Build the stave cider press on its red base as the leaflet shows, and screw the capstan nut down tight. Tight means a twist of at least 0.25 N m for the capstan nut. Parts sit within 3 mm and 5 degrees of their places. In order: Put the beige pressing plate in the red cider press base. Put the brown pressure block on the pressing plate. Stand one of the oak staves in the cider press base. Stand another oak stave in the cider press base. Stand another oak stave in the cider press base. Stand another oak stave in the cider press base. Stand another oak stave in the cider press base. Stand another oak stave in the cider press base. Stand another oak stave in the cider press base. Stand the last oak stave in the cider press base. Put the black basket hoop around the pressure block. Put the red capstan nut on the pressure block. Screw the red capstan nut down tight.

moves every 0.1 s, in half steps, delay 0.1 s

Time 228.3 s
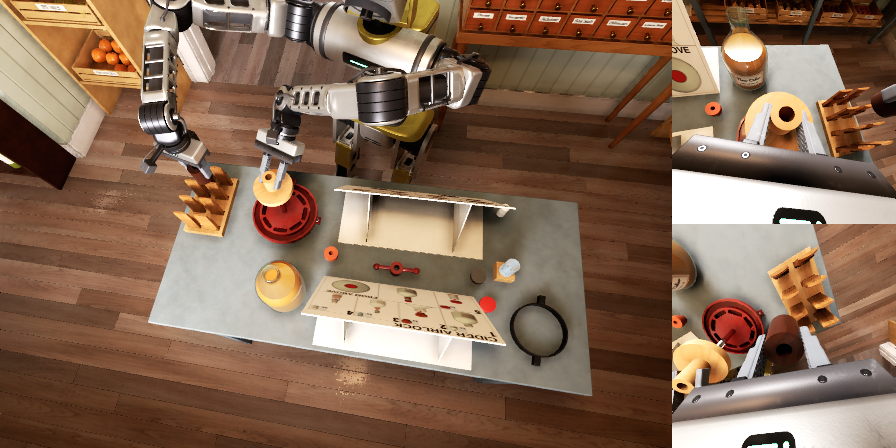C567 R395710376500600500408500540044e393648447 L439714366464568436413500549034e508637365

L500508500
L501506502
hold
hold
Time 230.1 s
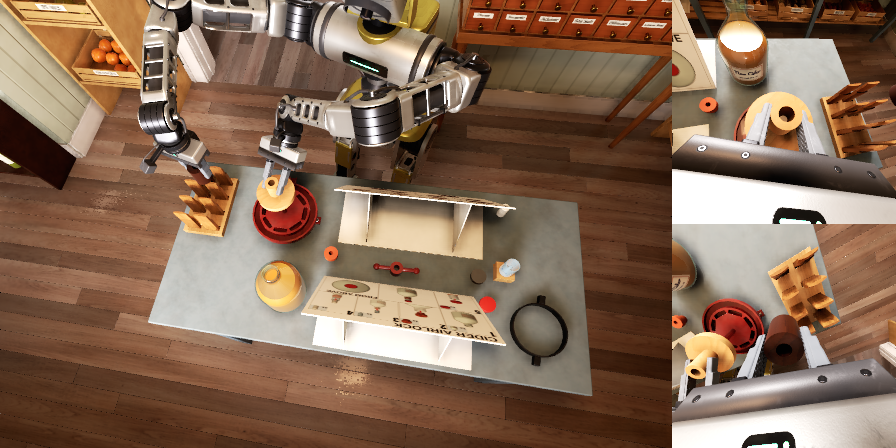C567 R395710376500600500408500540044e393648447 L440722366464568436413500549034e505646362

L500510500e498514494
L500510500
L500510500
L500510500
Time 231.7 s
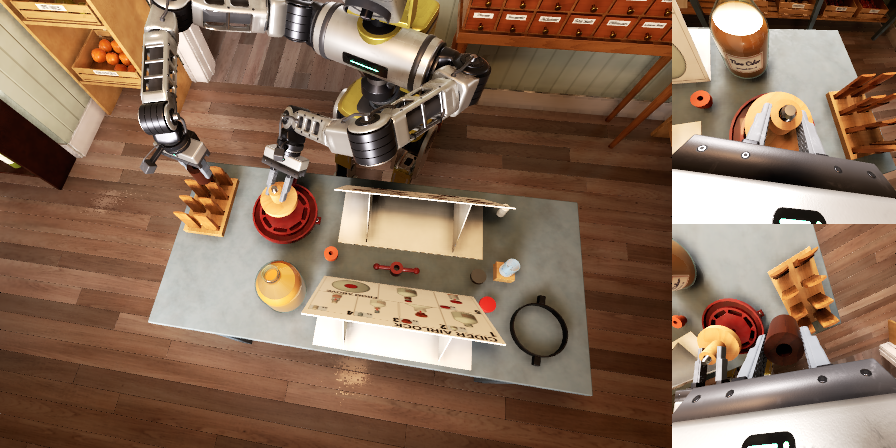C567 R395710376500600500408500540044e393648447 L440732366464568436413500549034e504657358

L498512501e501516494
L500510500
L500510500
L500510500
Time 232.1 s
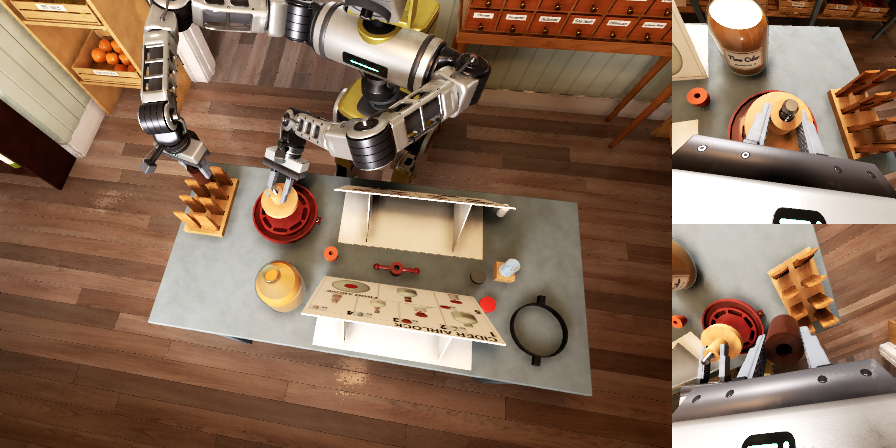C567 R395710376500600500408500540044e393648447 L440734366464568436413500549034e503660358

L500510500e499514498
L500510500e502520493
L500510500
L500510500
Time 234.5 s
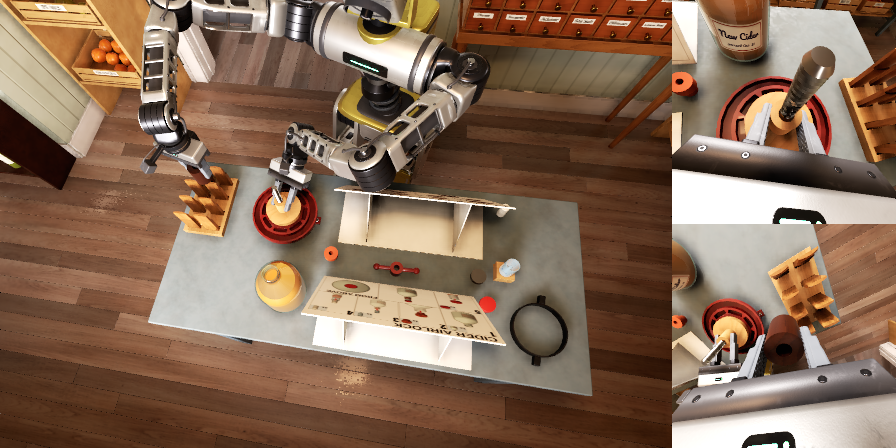C567 R395710376500600500408500540044e393648447 L440748367464568436413500549034e504678355

L500506500
L500506500
L500506500
L500506500
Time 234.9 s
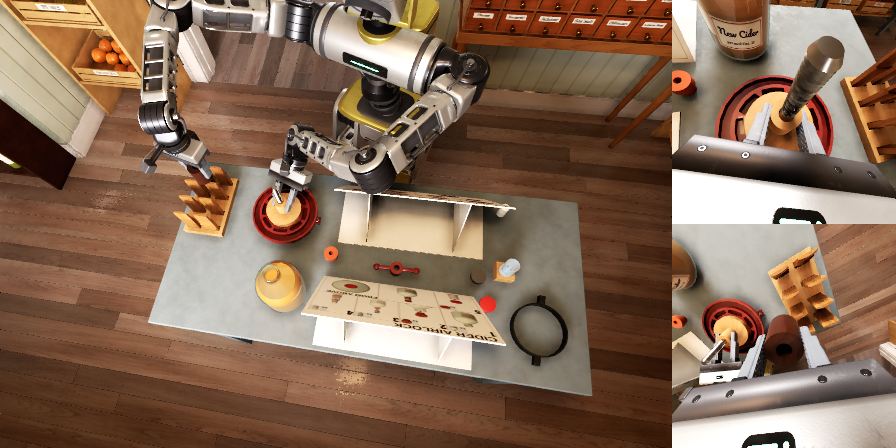C567 R395710376500600500408500540044e393648447 L440750366464568436413500549034e505680355

L500510500
L500500500
hold
hold
hold
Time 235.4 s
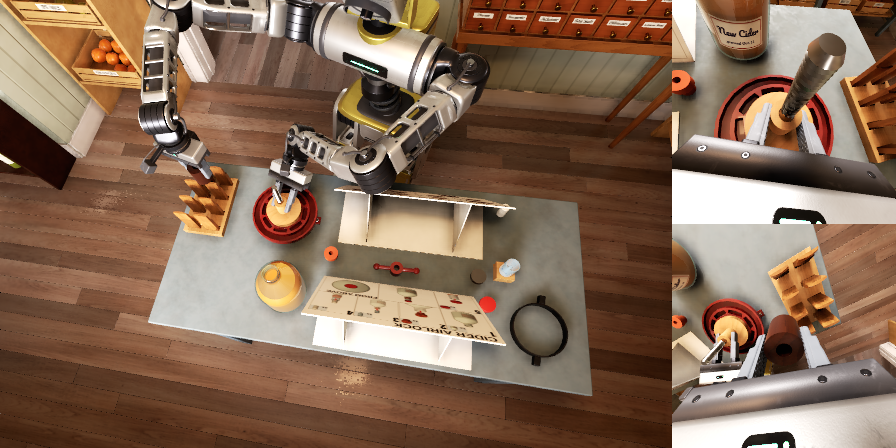C567 R395711376500600500408500540044e393648447 L440750366464568436413500549034e505680355

hold
hold
L500500500500500500530
hold
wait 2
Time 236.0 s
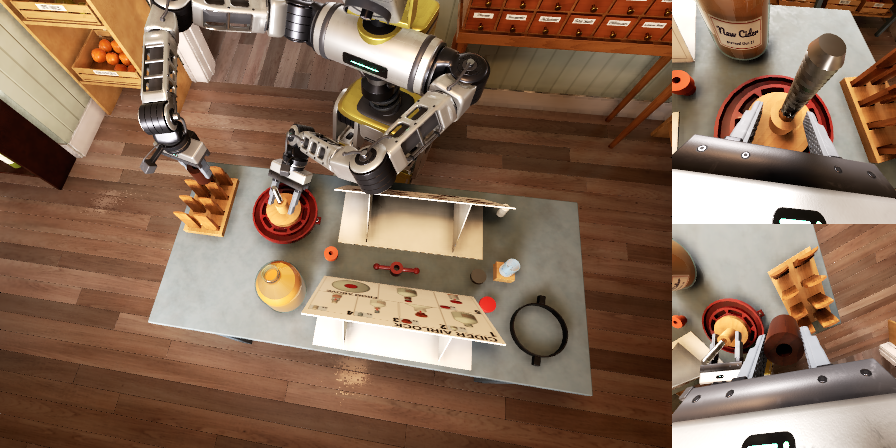C567 R395710376500600500408500540044e393648447 L440750366464568436413500549064e505680355

hold
hold
L504486505
L506470511
L509452518
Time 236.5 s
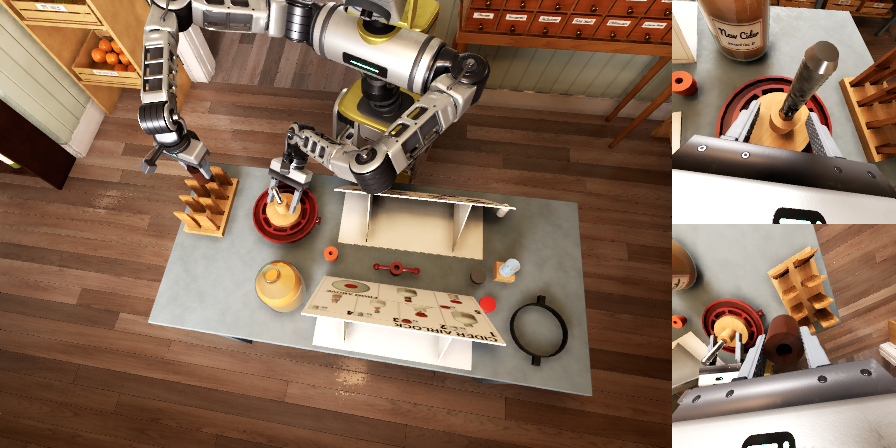C567 R395710376500600500408500540044e393648447 L440748367464568436413500549064e505680355

L512436521502500499500
Re500500500 L514424517503500497500e508452491
L516418513505502496500e512444490
L512414511509504492500
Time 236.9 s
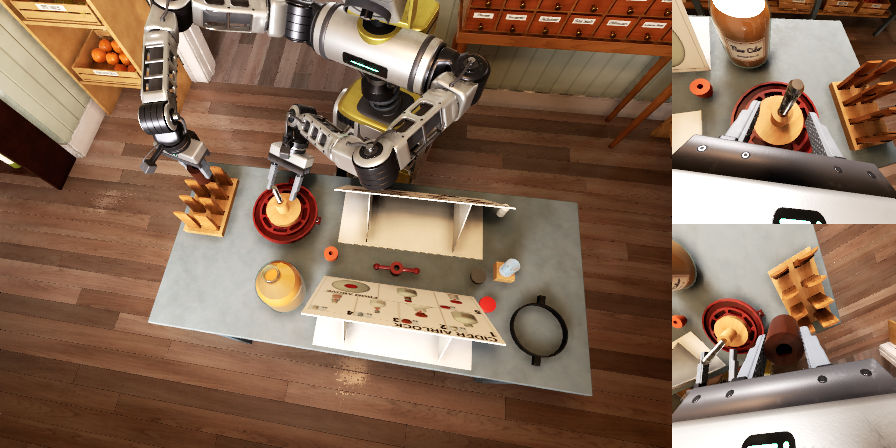C567 R395710376500600500408500540044e393648447 L443733371464570438413500550064e506672354

L509412508512506493500
L507412505514506491500
L508412504514506491500
L517414502514506491500e531458485
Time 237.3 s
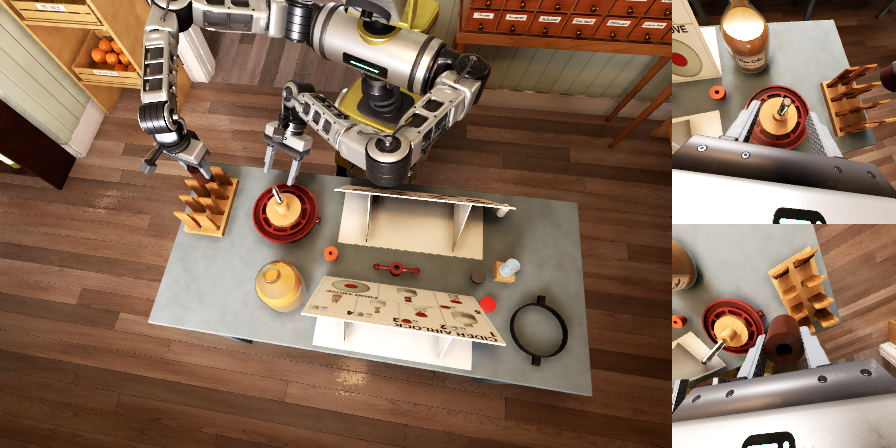C567 R395710376500600500408500540044e393648447 L445714373466577446416500554064e511662350

L530418499514508491496e540456483
L546430493517510486500
L561444492522512482496
L572458488523512481500
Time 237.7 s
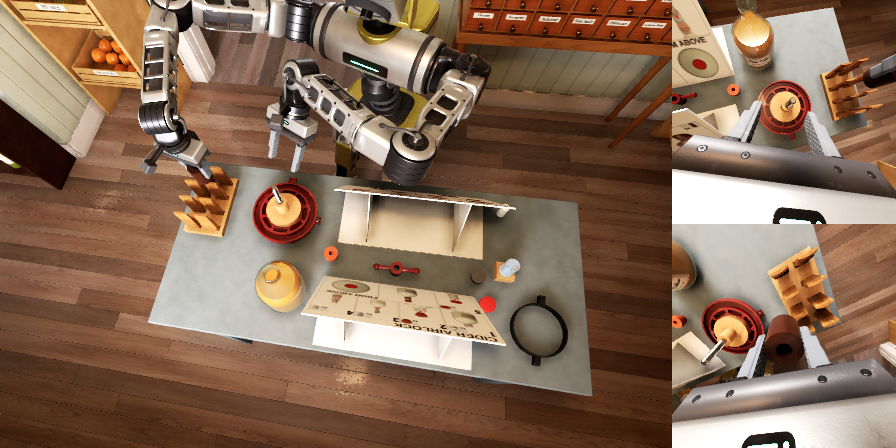C567 R395710376500600500408500540044e393648447 L453697372470586458420501560055e520653346

L581470486522512482495
L587476483522510482500e584484473
L590480481520510481500e590480478
L592484480517510483500
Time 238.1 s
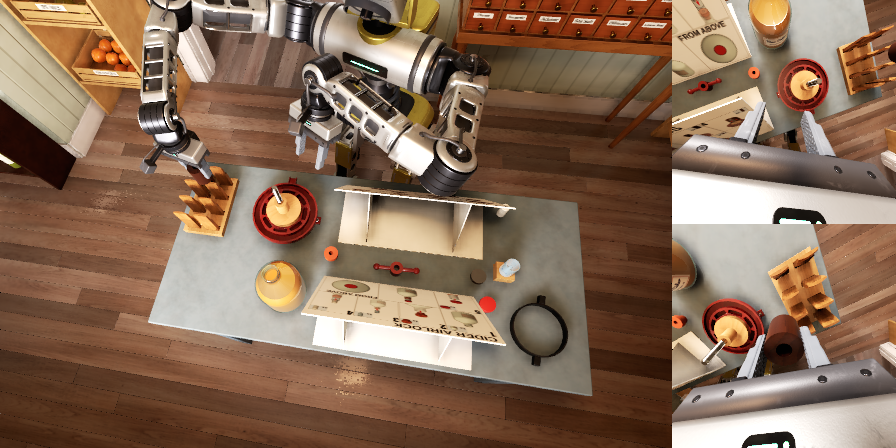C567 R395710376500600500408500540044e393648447 L471690369479595476426500567051e536651339

L592492480514508486496e585506485
L592498480511508488500e588508491
L584502483510506490500e583512494
L552504488
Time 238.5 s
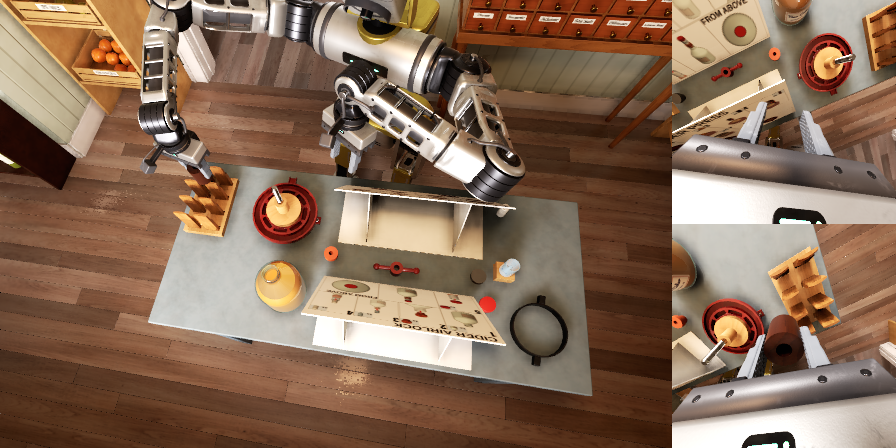C567 R395710376500600500408500540044e393648447 L491688365486598486431500572047e556652336

L517502496502500496500
hold
hold
R513498497500506500500 L539500491503502495500e542498504
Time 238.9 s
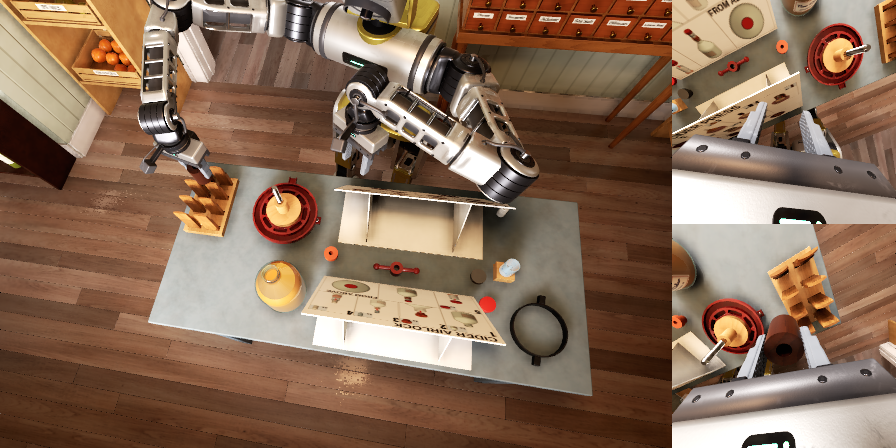C567 R394710376500600500408500540044e393648447 L495688364489599488431501572047e562653335

R527498496500512500500 L579500483507506492496e585498513
R547494495500516500500 L593500481507508492500e598510516
R559494493500522500500 L589502482508508491500e589520518
R563494492500526500500 L584502483508506491500
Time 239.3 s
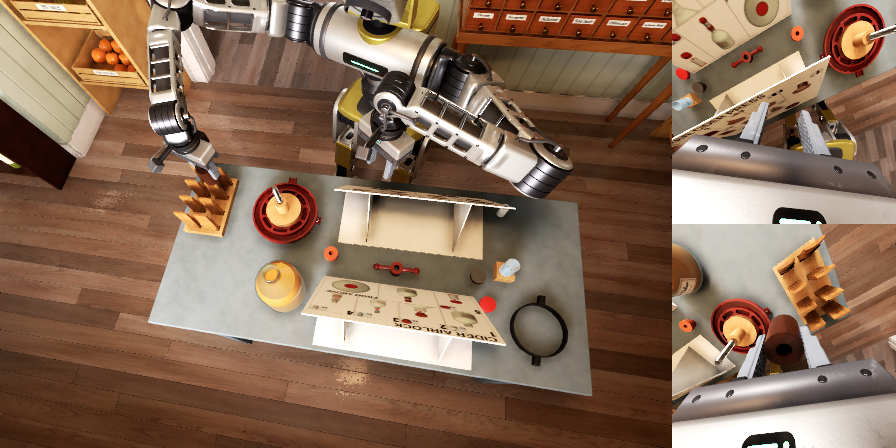C567 R402710375500600500413500549044e394647446 L511688360493599493434501576043e576653338

R568492491500530500500 L580500484508506491500
R574490489500532500500 L570500487507506492500
R575492488500530500500 L556500490505504493497
R574492489499530498500e523476471 L539500491503502495500
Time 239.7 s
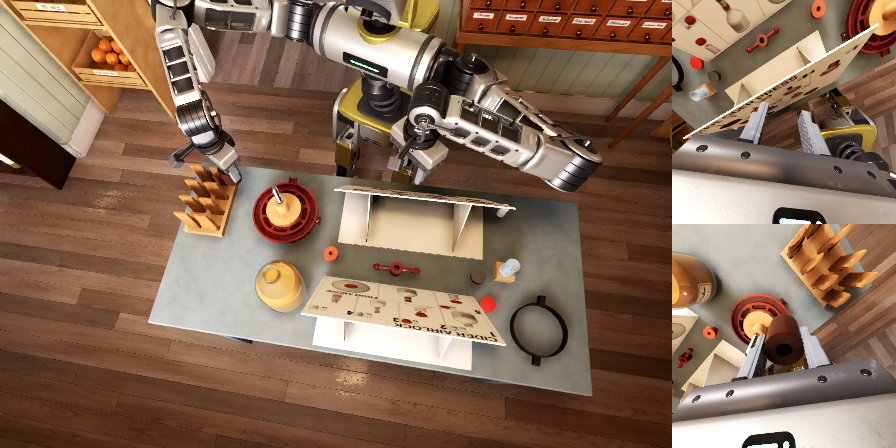C567 R417708372500600500426500567044e397643442 L527688357498600498438500578043e593659343

R571492492499530498500e527472473 L525500493502502496500
R568494491500530500500
R562498491500528500500 L503498500
R546510491500516500500 L500498500
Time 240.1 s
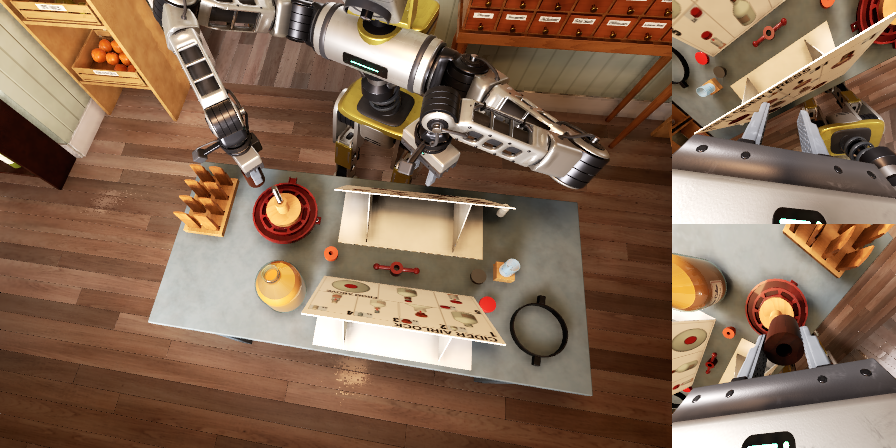C567 R433707370500600500443500582044e402638435 L532688356501600500439500579040e598661345

R531520493500506500500 L500500500
R520520496
R513516497
hold
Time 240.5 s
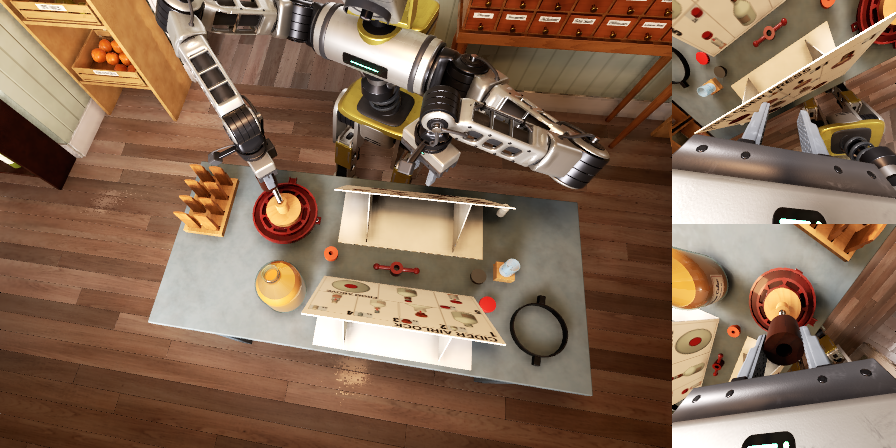C567 R439710369499600500447500585044e405637430 L532688356501600500439501579040e598660345

hold
R500500500
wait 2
R503502500
R504506499499500498500
